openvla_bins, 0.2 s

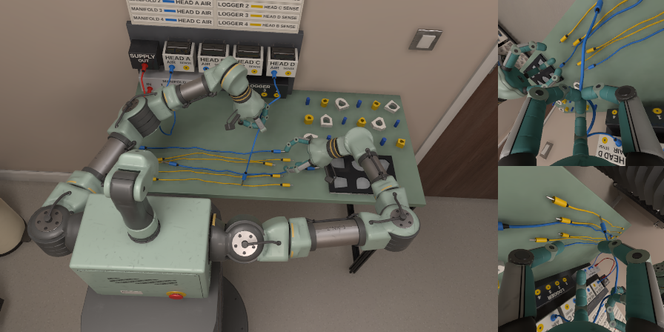R 138 -18 1268, -73 21 65, -68 -34 -65, 59, tips 0 -37 146, 33 19 146, -32 19 147. L 38 -123 1224, 37 51 78, -92 10 38, 0, tips 0 9 134, 5 -5 133, -7 -5 133. Base. Camera 2035, 5 -53 -85

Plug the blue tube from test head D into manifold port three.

118 141 140 107 117 132 106 128 128 128 128 128 128 128 128 128 128 128 128 128 128 128 15 128 128 128 128 128 128 128 128 128 128 128 128
